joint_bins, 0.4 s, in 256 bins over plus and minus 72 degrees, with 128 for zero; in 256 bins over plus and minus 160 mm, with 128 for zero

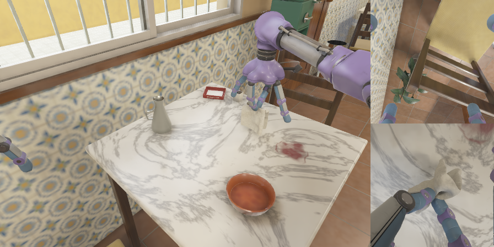R joints 37 45 50 74 -118 -68, 575 -718 872, 0 0 -100, 17 99 0, 0, tips 0 -7 180, 123 0 175, 0 11 180, -116 0 177. L joints 76 -15 19 30 -114 114, 798 75 998, 5 5 -100, -47 -88 -7, 195, tips 0 110 179, 110 0 179, 0 -110 179, -110 0 179. Camera 269 5 1326, 56 -60 -58, -74 -67 -3

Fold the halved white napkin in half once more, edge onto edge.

118 120 140 125 131 138 0 128 128 128 128 128 128 128 128 128 128 128 128 128 128 127 128 128 128 255 128 128 128 128 128 128 128 128 128 128 128 128
